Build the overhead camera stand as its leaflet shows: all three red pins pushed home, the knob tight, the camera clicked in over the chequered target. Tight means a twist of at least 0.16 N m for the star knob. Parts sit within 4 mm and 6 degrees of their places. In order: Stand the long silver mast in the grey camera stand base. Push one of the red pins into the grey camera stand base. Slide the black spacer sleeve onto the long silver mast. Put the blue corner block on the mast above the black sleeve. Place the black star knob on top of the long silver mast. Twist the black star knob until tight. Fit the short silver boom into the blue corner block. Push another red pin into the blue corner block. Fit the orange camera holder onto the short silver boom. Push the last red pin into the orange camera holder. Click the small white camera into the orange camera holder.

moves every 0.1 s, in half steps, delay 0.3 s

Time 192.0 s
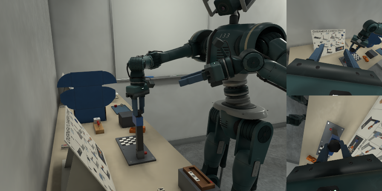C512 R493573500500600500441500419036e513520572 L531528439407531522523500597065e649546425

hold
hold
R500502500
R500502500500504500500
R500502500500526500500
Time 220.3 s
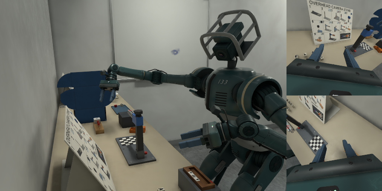C512 R442579581482576438405501530053e521553637 L531580439407531522523500597065e649598425

R476554521
R486538507
R494522500
R498512501500502500500
R498506501
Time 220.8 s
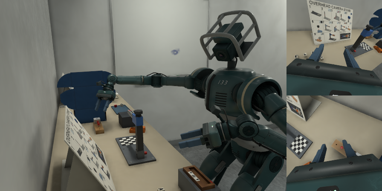C512 R432596593471576442411500546053e522558637 L531580439407531522523500597065e649598425

hold
hold
hold
R495516515500506500480
R489532527501510502500
R486542526501510502500
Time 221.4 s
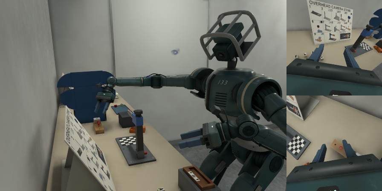C512 R431598593470576443411500546053e521560636 L531580439407531522523500597065e649598425

R488544513500508500500
R489546500
R491548493
R492544490
R494536489
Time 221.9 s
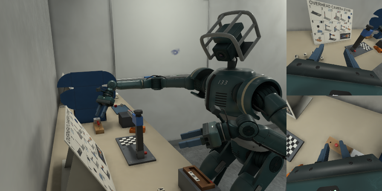C512 R428606598466576445415500552033e521563636 L531580439407531522523500597065e649598425

R495520493
R499508498
hold
R501500502500500500467
hold
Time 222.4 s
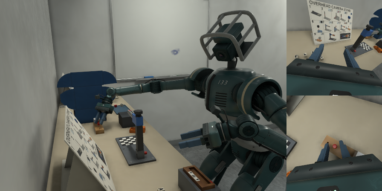C512 R426616596466576445415500553033e519568632 L531580439407531522523500597065e649598425

R500500500
hold
hold
hold
hold
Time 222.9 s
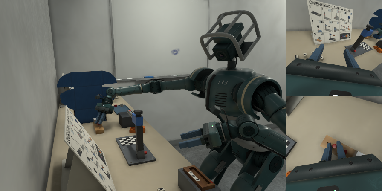C512 R426616596466576445415500553013e520568632 L531580439407531522523500597065e649598425

hold
R500496500
R500480500
R500462500e500476506
R500458500
R500462500
R500480500
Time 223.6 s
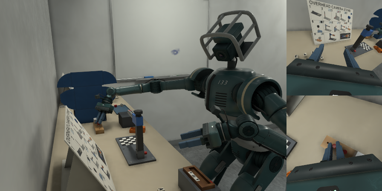C512 R426616596466576445415500553012e520567633 L531580439407531522523500597065e649598425

hold
R500500500
hold
R501496497
R510480486500496500500
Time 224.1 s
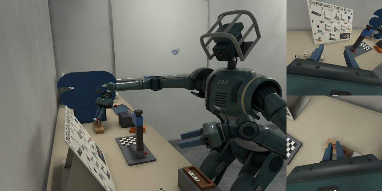C512 R426607596466576445415500553012e520563634 L531580439407531522523500597065e649598425

R521462471502490499500
R534442454504484499500
R543428442504480499500
R549422434502478499500
R552422431501476497500
R556428425501476497500
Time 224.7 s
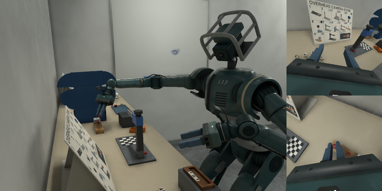C512 R431600590470577444412499547012e521560635 L531580439407531522523500597065e649598425

R558436420501476497500e497472491
R561442416502476499500
R561446416500476500500
R563448414499476498500
R563448414499476498500
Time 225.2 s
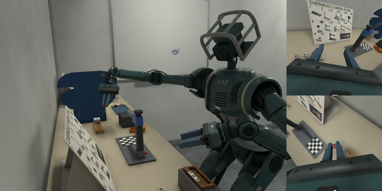C512 R443582573481578441404499529012e520553635 L531580439407531522523500597065e649598425

R563448414499478498500e486474467
R563450414499478498500
R563450414497476499500
R564452413497476499500
R566460412496476499500
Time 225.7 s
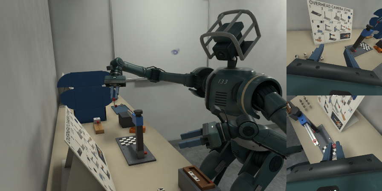C512 R461566547497579438400500506012e516547628 L531580439407531522523500597065e649598425

R568468410496476499500e484480444
R566482411496478499500e487486445
R561496415496480499500e487494445
R548512432496484499500e490506459
R534524454497488499500e492512473
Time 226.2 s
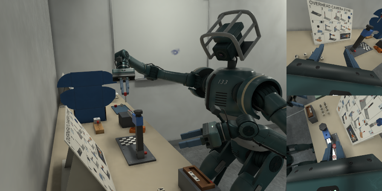C512 R479554524511577437401501484012e512542614 L531580439407531522523500597065e649598425

R519532476e497514492
R506532492
R500522500
R498514501
hold
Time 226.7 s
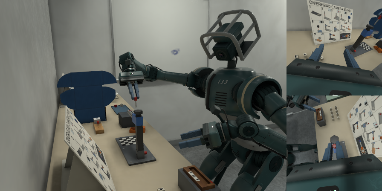C512 R490558508520576438404501471012e510543605 L531580439407531522523500597065e649598425

R500502500
hold
hold
hold
R501508502497500499500
R499514504496500499500
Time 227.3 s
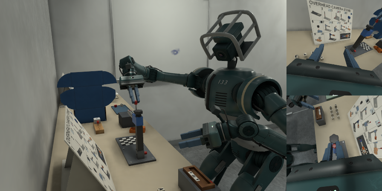C512 R490561507520576437404501471012e510544606 L531580439407531522523500597065e649598425

R499518503496500499500
R500516500
R501516497
R500516500
hold
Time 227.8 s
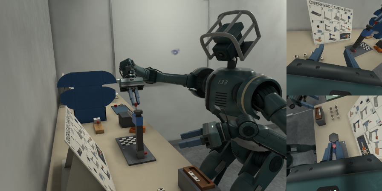C512 R490564508520574435404501471012e510547607 L531580439407531522523500597065e649598425

hold
hold
R500514500
R502526499
R500528500
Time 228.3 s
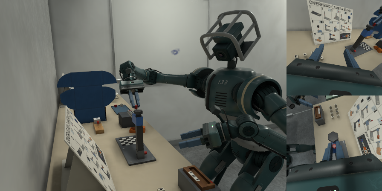C512 R490567508520574436404501471012e510548608 L531580439407531522523500597065e649598425

R500522500
R502518499
R502516499
R500510500
hold
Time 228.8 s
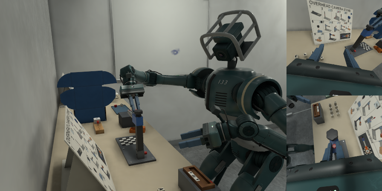C512 R490573508520574436404501471012e510551609 L531580439407531522523500597065e649598425

hold
R499504498
R499504498502500499514
hold
R500502500
hold
R501494502
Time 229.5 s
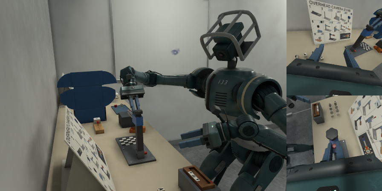C512 R490573508520574435404501471013e510552609 L531580439407531522523500597065e649598425

R496476508
R495454517500498500538
R496444536503494503500
R496450554505488509500
R499468579510476516500
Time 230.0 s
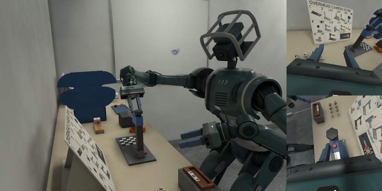C512 R490572508520574436404501471026e510551609 L531580439407531522523500597065e649598425

R502492601513466519500e514486546
R504520611516462520500e521494558
R504542611516460522500
R503556609518458519500
R502562607517458517500
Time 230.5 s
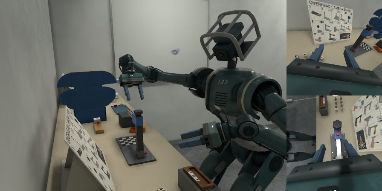C512 R490562526522580444411494455064e512546616 L531580439407531522523500597065e649598425

R504566605516456515500
R503568603515456514500
R502572599517456511500
R502578595516456509500
R503584584515456507500e522518532
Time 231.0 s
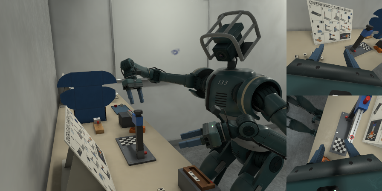C512 R491576555524591465436488424064e518550632 L531580439407531522523500597065e649598425

R502586576515456505500e520514527
R503582561512462504500
R502574546510472503500
R502556525505484502500
R503540508503494501500
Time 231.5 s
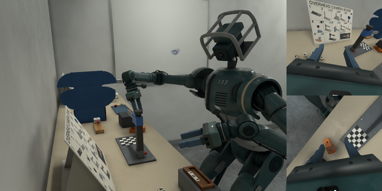C512 R492597579526596488472495404064e525556642 L531580439407531522523500597065e649598425

R503524501
R502512499
R500506500
hold
hold
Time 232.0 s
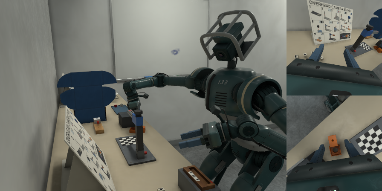C512 R492611585525597496486500401064e527560644 L531580439407531522523500597065e649598425

hold
R503518501
R505536502
R506546504
R506544504
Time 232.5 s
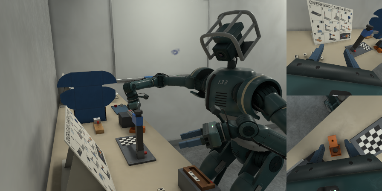C512 R492612585525597496486500401064e527560644 L531580439407531522523500597065e649598425

R506540504
R505534502500502500500
R503520501
hold
hold
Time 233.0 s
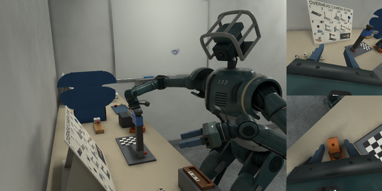C512 R494623586525597496485500401064e528563645 L531580439407531522523500597065e649598425

R498500501500500500460
R500500500500500500460
R500500500500500500460
R500500500500500500466
hold
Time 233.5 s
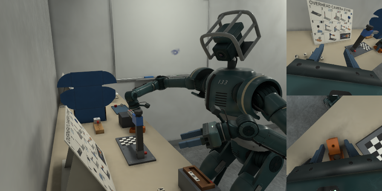C512 R494625586525597496485500401058e528564645 L531580439407531522523500597065e649598425

hold
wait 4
R500496500
R500478500
R500458500
R500454500
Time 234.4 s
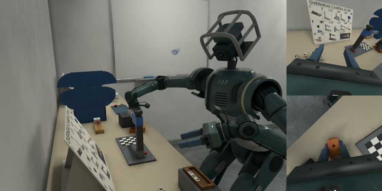C512 R494625586525597496485500401031e528564645 L531580439407531522523500597065e649598425

R500458500
R500476500
R500492500
hold
hold
